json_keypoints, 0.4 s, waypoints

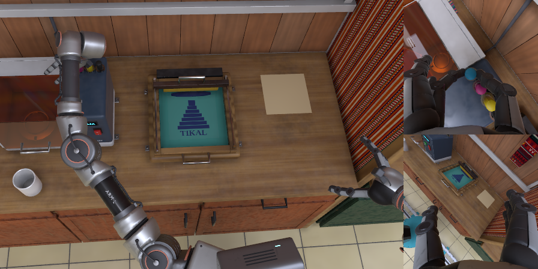R 418 -137 571, 49 66 -58, 87 -30 40, 126, tips 0 -75 145, 23 74 147, 0 74 147, -23 74 147. L 571 820 311, 7 59 -81, 98 -20 -7, 16, tips 0 18 144, 23 -78 145, 0 -15 146, -23 -78 145. Base. Camera -94 160 1561, 42 9 -90, 34 -94 6
{"right": {"points": [359.6, -215.2, 640.1, 354.8, -114.7, 542.0, 481.6, -158.4, 599.9], "thumb": [0.0, -75.3, 145.1], "index": [23.0, 73.6, 146.7], "middle": [0.0, 73.6, 146.7], "ring": [-23.0, 73.6, 146.7]}, "left": {"points": [563.3, 749.5, 407.8, 588.6, 816.3, 309.7, 553.8, 823.5, 312.2], "thumb": [0.0, 17.9, 144.0], "index": [23.0, -77.9, 144.9], "middle": [0.0, -15.5, 146.2], "ring": [-23.0, -77.9, 144.9]}, "base": [0.0, 0.0, 0.000]}

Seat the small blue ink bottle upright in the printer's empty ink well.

{"left": {"points": [564.0, 752.2, 403.2, 582.1, 820.4, 305.6, 561.7, 824.7, 307.1], "thumb": [0.0, 4.6, 138.7], "middle": [0.0, 5.5, 137.3], "ring": [-23.0, -78.0, 144.8]}, "base": [-0.1, 0.1, 0.000]}
